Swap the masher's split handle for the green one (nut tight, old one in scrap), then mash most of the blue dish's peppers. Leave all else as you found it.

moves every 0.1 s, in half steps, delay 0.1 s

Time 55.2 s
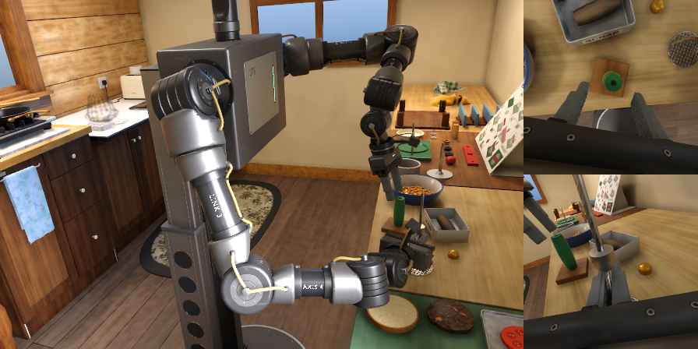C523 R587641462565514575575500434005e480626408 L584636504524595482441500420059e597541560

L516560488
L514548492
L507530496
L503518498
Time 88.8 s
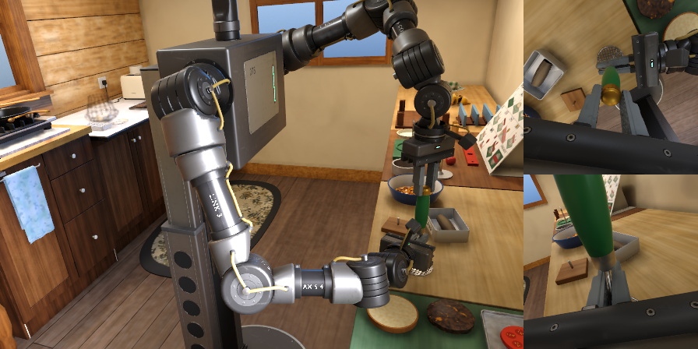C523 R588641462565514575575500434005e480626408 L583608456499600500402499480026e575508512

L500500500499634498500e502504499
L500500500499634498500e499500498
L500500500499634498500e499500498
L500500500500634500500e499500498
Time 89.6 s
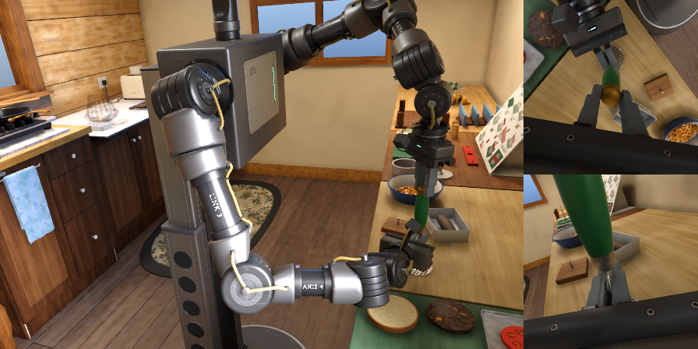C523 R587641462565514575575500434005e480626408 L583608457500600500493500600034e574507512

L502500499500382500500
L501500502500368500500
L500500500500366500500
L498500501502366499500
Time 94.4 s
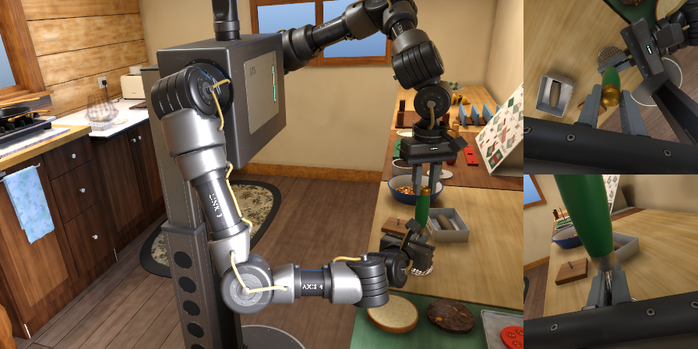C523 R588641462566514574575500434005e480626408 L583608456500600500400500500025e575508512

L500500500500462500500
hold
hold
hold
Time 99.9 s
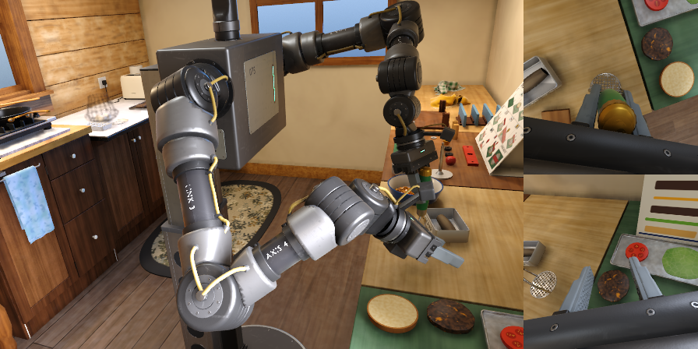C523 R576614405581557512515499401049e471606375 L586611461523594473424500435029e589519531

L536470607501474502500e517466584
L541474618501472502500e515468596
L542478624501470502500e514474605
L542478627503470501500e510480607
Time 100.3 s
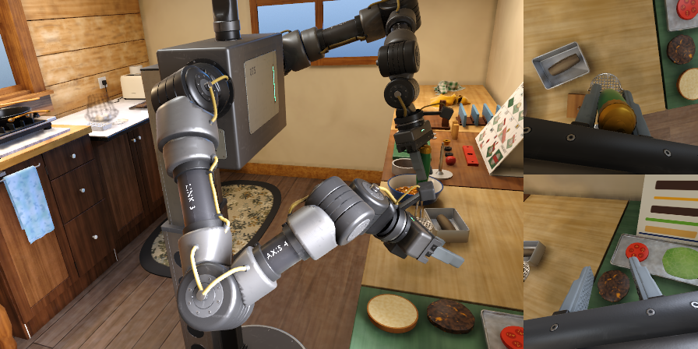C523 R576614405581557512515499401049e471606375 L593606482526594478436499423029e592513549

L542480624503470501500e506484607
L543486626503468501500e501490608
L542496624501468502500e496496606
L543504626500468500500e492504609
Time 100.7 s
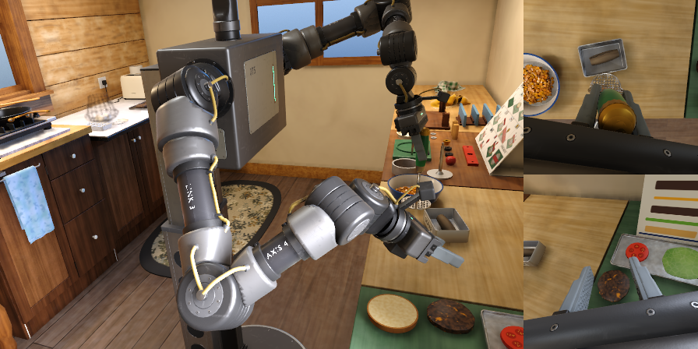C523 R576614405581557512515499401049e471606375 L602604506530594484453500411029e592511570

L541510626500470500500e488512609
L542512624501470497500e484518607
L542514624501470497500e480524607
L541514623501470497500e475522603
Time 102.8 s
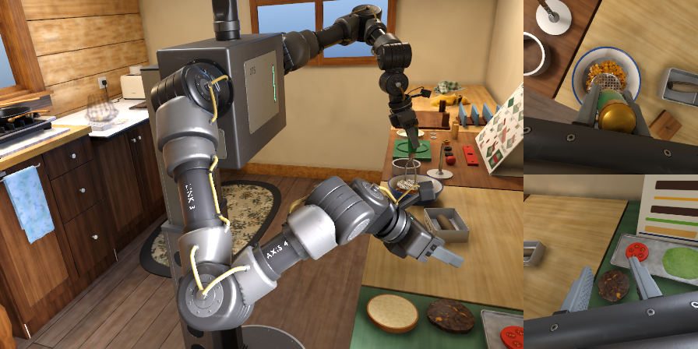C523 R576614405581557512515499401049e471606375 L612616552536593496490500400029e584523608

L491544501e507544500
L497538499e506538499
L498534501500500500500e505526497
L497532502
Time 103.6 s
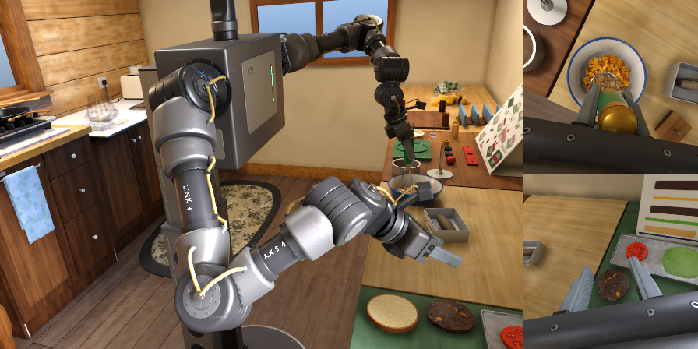C523 R575614405582557512515499401049e471606375 L610623551537593496490500400029e586530608

hold
hold
L503528505
hold
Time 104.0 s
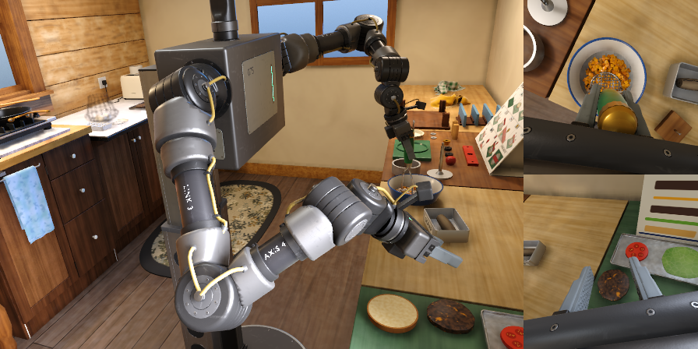C523 R575614405582557512515499401049e471606375 L610623551537593496490500400029e586530608

hold
L503530505
hold
L501528506
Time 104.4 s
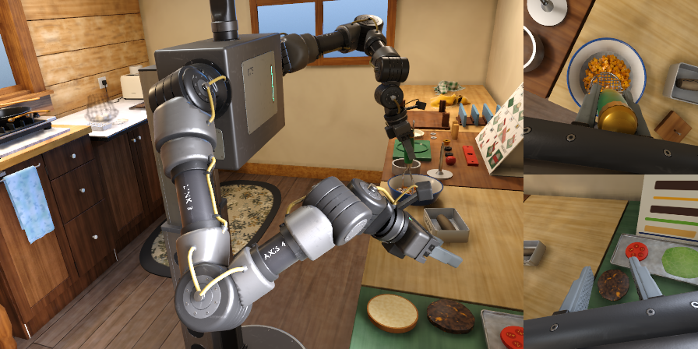C523 R575614405582557512515499401049e471606375 L610623551537593496490500400029e586530608

L501514506
L503496505
L504480502
L505466497
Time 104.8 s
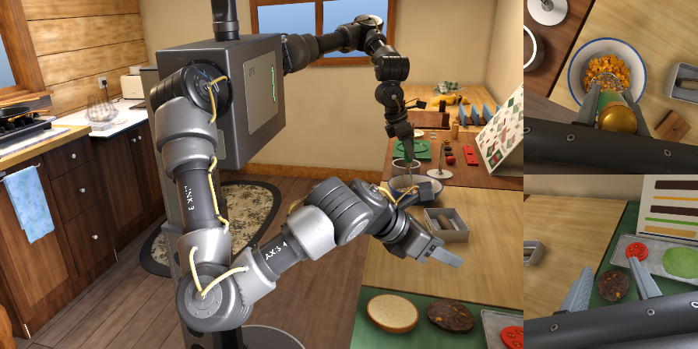C523 R576614405581557512515499401049e471606375 L611622552536593496490499400029e585529609

L513462480
L524470464
L528490461
L526508470
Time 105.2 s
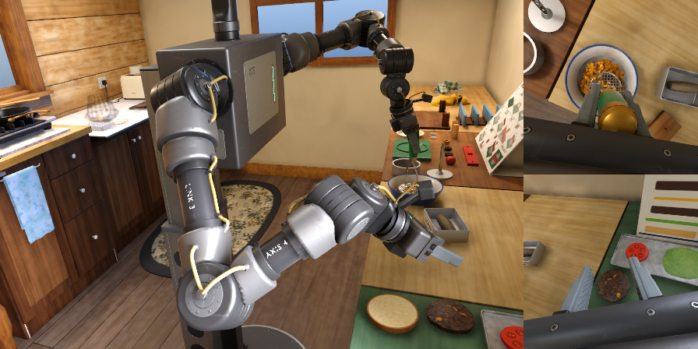C523 R576614405581557512515499401049e471606375 L614617547536593496490500400029e587526604

L517526485
L507536496e509518485
L498538501
L496534500
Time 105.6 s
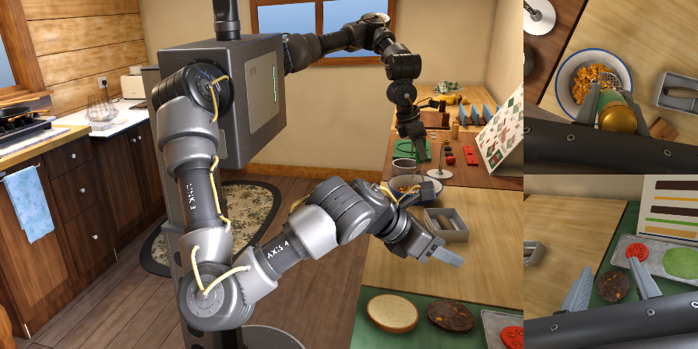C523 R576614405581557512515499401049e471606375 L617622545536593496490500400029e589529601

L497530499
L501532502
L502532503
L503530505
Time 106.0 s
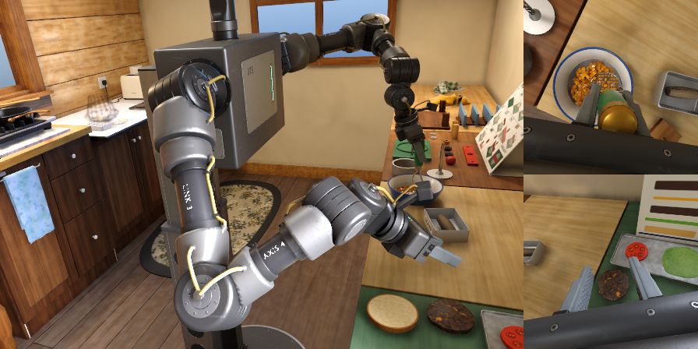C523 R575614405582557512515499401049e471606375 L616623544538593497490501400029e590530600

L501514506
L503498505
L503480505
L507466507
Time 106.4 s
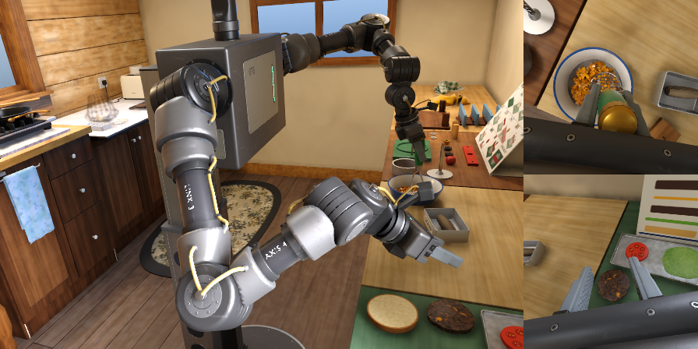C523 R576614405581557512515499401049e471606375 L616622545536593496490500400029e589529601

L518464517
L530472526
L535490530
L532506525
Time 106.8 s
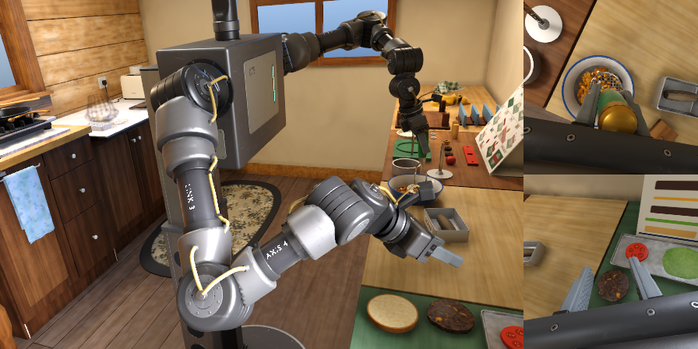C523 R576614405581557512515499401049e471606375 L621617549536593496490500400029e586527606

L518526514e499512506
L508536505e503516498
L497538499e506520494
L497534499e506520494
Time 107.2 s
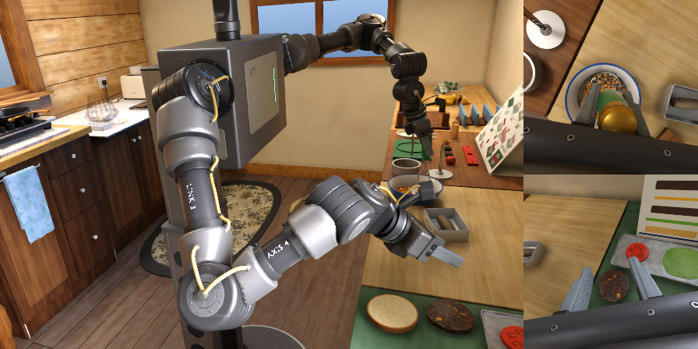C523 R576614405581557512515499401049e471606375 L624622551536593496490500400029e586529606

L498530501
L499532503
L500532504
L500530504499500503500
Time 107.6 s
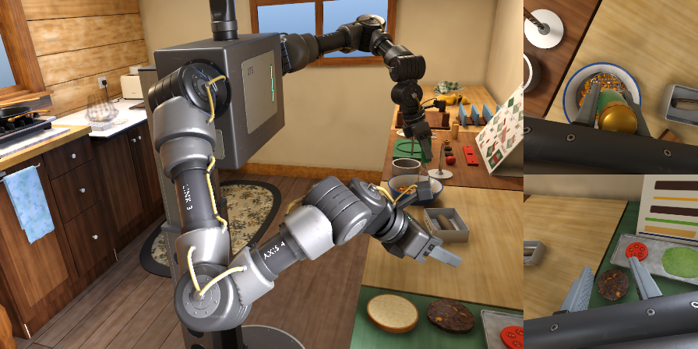C523 R575614405582557512515499401049e471606375 L623623550537593496490500400029e587530605

L500514504
L500498504
L501480506
L496466509
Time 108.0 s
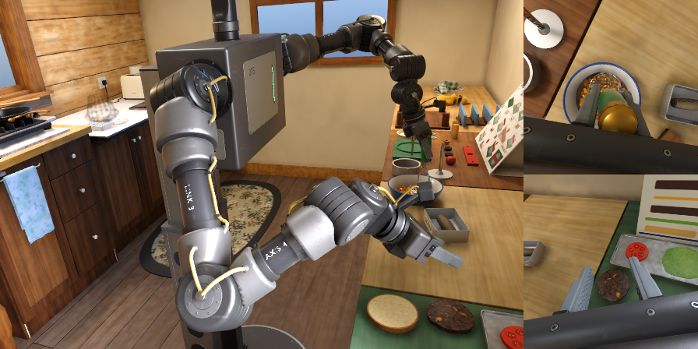C523 R576614405581557512515499401049e471606375 L624622551536593496490500400029e586529606

L482464521
L468472532
L468490536
L477508531
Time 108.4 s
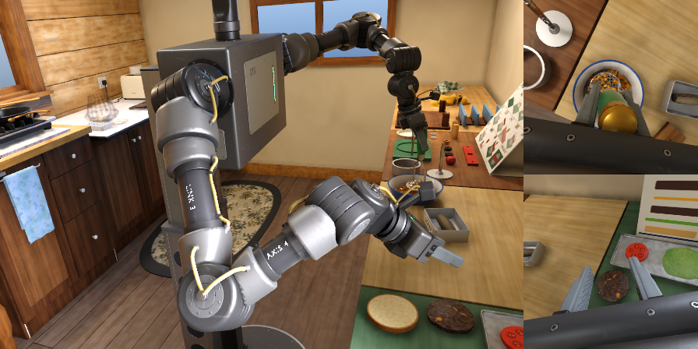C523 R576614405581557512515499401049e471606375 L619617556537593496490500400029e583527613

L488526519
L494538506
L497540499
L499534498e508516490
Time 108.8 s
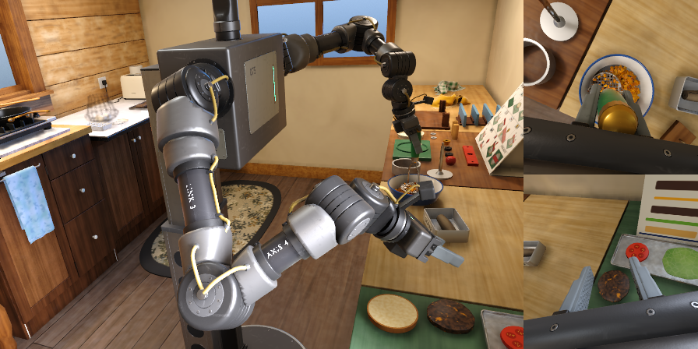C523 R576614405581557512515499401049e471606375 L618622558536593496490500400029e582530615

L498528501e504508495
L499530503
L500532504
L503530505
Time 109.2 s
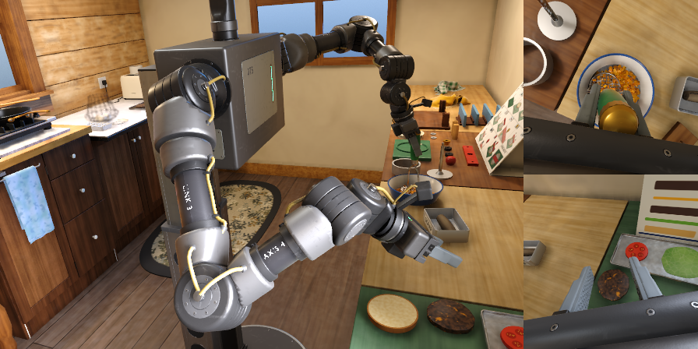C523 R575614405582557512515499401049e471606375 L617623557538592496490500400029e583531614

L501514506
L500496504
L499480503
L497466495
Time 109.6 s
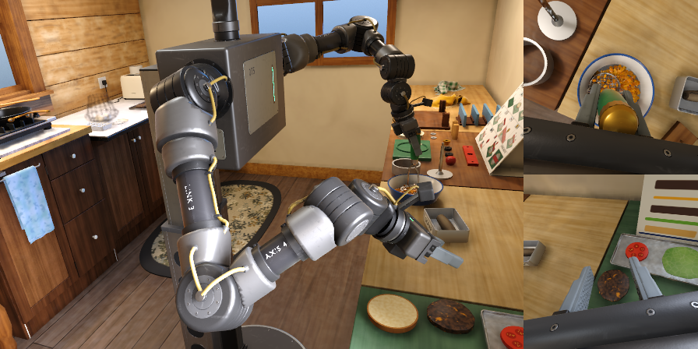C523 R576614405581557512515499401049e471606375 L618623558537593496490500400029e582531614

L484462470
L470470448
L467490443
L476506454
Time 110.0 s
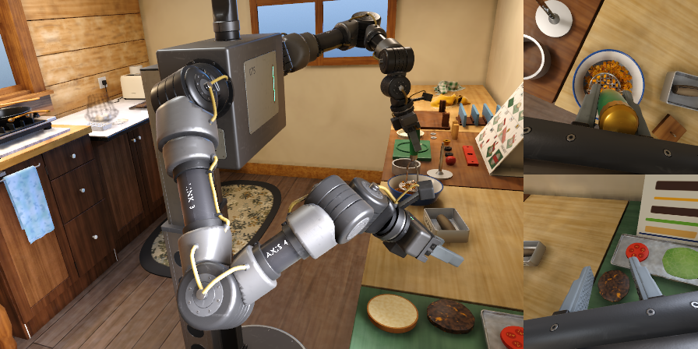C523 R576614405581557512515499401049e471606375 L613617550537593496490500400029e585526608

L487526475
L495538492e512516481
L498540501
L498534501
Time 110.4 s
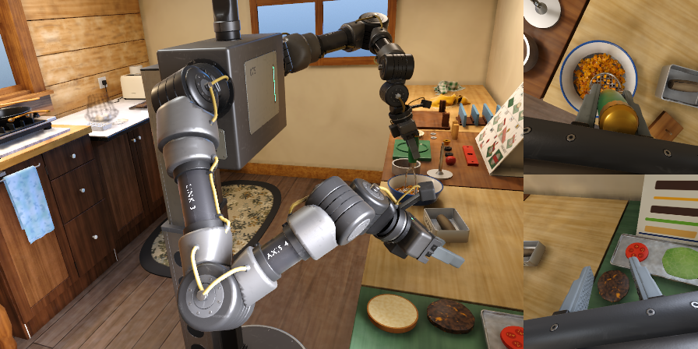C523 R576614405581557512515499401049e471606375 L612623547536593496491500400029e588529603

L498528501
L499530503
L502530503
L502528503
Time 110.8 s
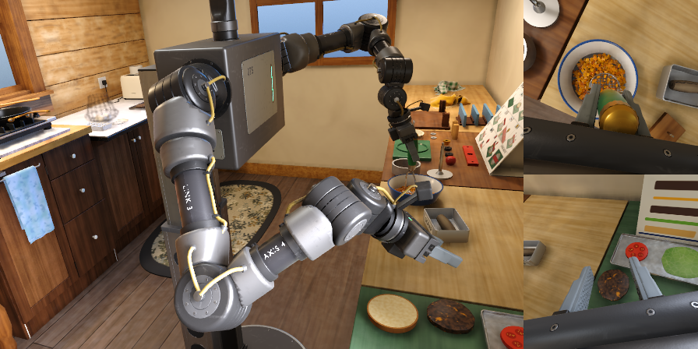C523 R575614405582557512515499401049e471606375 L612623547538592497491500400029e588530603

L500508504
L500486504
L502468503
L501456502
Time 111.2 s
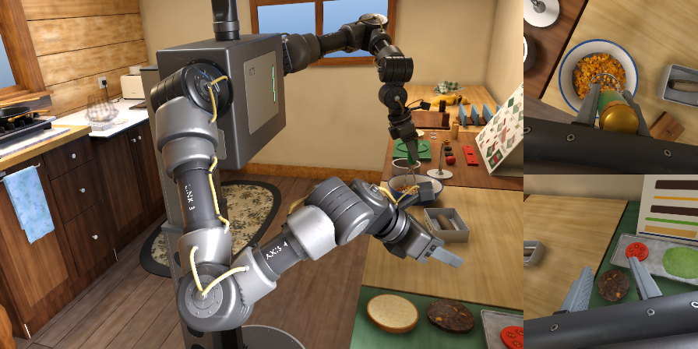C523 R576614405581557512515499401049e471606375 L612621547536593496490500400029e588528604

L497464499
L497480499
hold
hold
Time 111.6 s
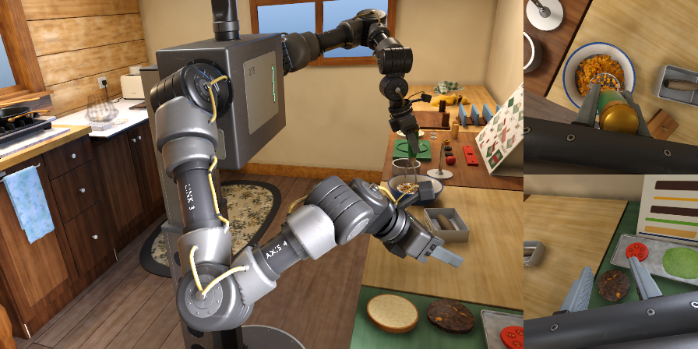C523 R576614405581557512515499401049e471606375 L612616547536593496490500400029e587525604

hold
hold
hold
L496498498
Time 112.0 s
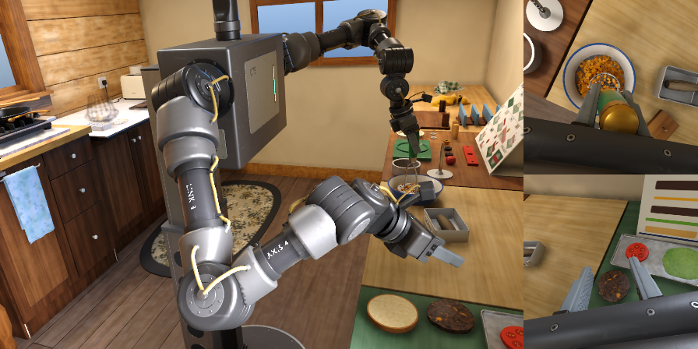C523 R576614405581557512515499401049e471606375 L612617547536593496490500400029e587525604

L497498499
hold
hold
hold
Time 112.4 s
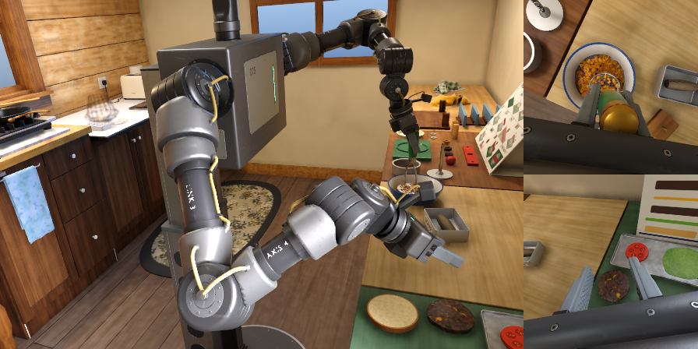C523 R576614405581557512515499401049e471606375 L612617547536593496490500400029e587525604

hold
hold
hold
hold
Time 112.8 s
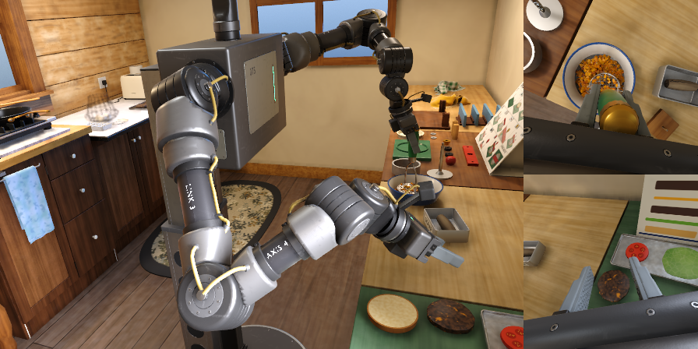C523 R576614405581557512515499401049e471606375 L612617547536593496490500400029e587525604

hold
hold
hold
hold
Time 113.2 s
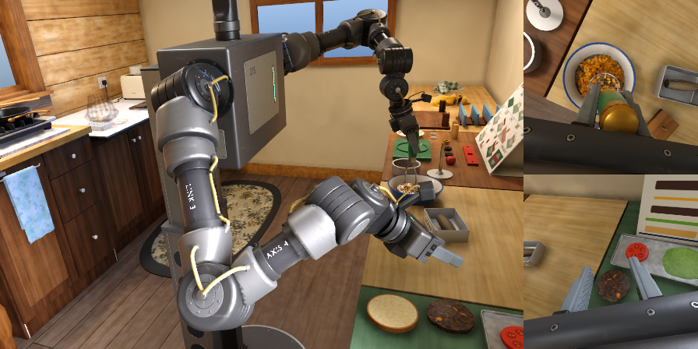C523 R576614405581557512515499401049e471606375 L612617547536593496490500400029e587525604

hold
hold
hold
hold
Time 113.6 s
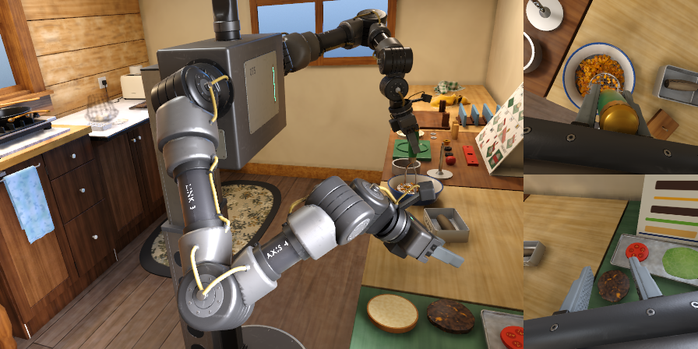C523 R576614405581557512515499401049e471606375 L612617547536593496490500400029e587525604

hold
hold
hold
hold
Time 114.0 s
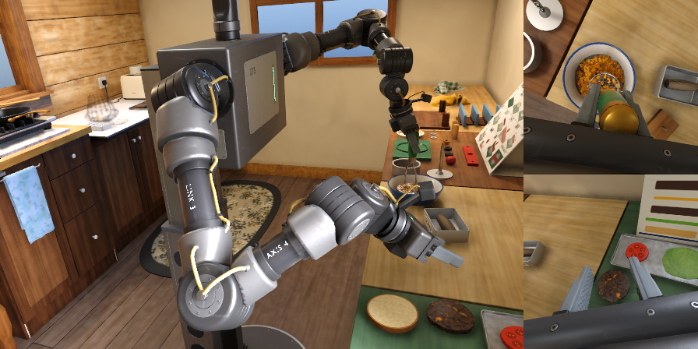C523 R576614405581557512515499401049e471606375 L612617547536593496490500400029e587525604

hold
hold
hold
hold
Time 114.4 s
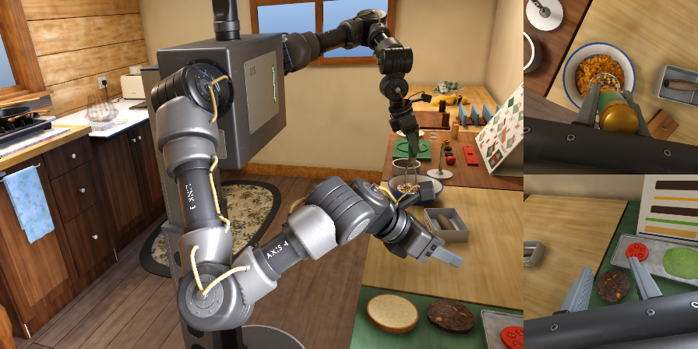C523 R576614405581557512515499401049e471606375 L612617547536593496490500400029e587525604

hold
hold
hold
hold
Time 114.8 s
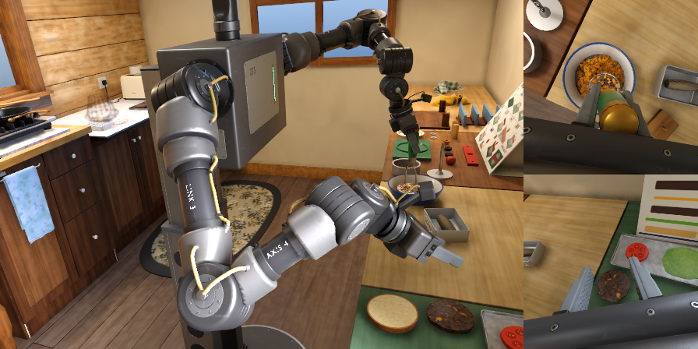C523 R576614405581557512515499401049e471606375 L612617547536593496490500400029e587525604

hold
hold
hold
hold
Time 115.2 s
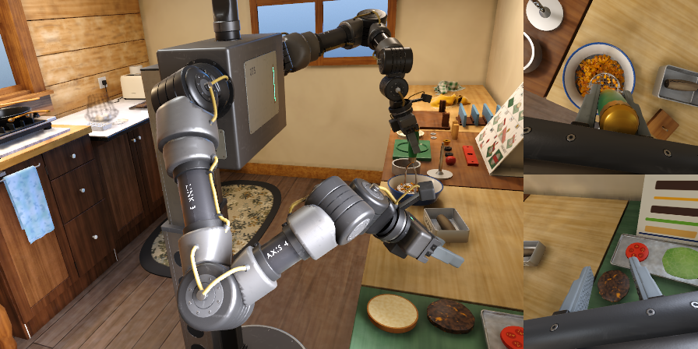C523 R576614405581557512515499401049e471606375 L612617547536593496490500400029e587525604

hold
hold
hold
hold
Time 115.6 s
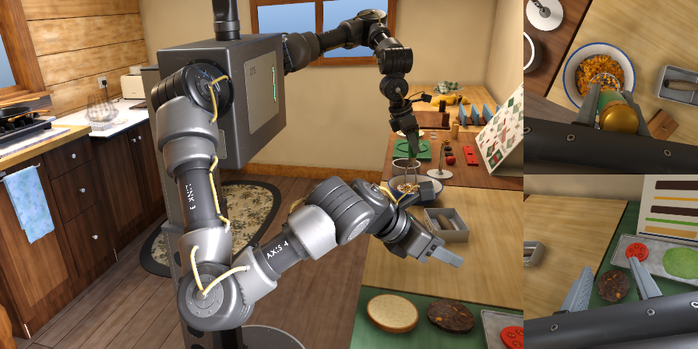C523 R576614405581557512515499401049e471606375 L612617547536593496490500400029e587525604

hold
hold
hold
hold
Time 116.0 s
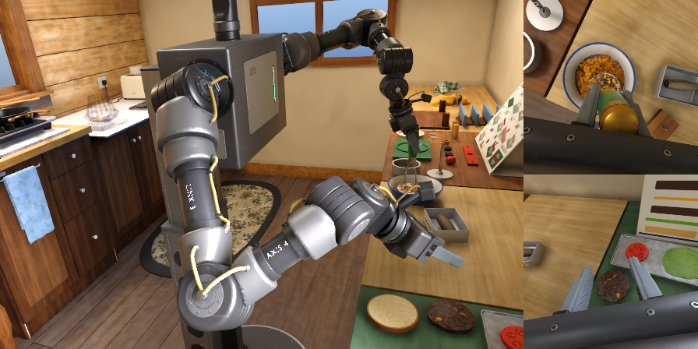C523 R576614405581557512515499401049e471606375 L612617547536593496490500400029e587525604

hold
hold
hold
hold
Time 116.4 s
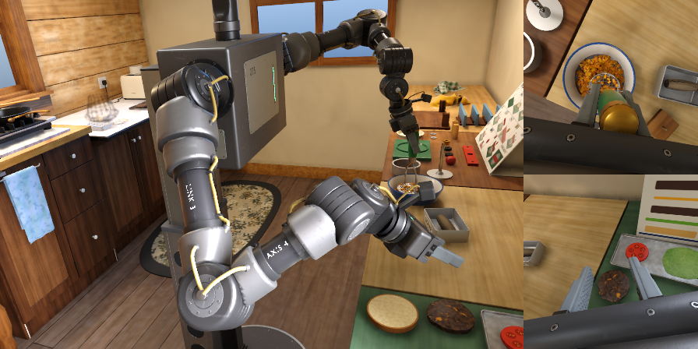C523 R576614405581557512515499401049e471606375 L612617547536593496490500400029e587525604

hold
hold
hold
hold
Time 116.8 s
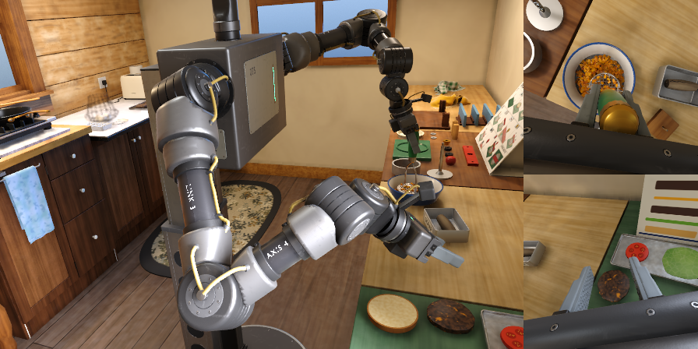C523 R576614405581557512515499401049e471606375 L612617547536593496490500400029e587525604

hold
L512498493
L523500488
L529504486
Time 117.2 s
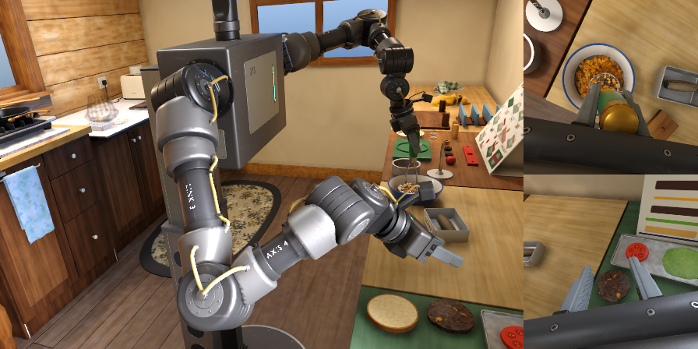C523 R576614405581557512515499401049e471606375 L613617547536593496490500400029e587525604

L524512490
L515524493
L505534497e507516489
Re501504506 L500538500
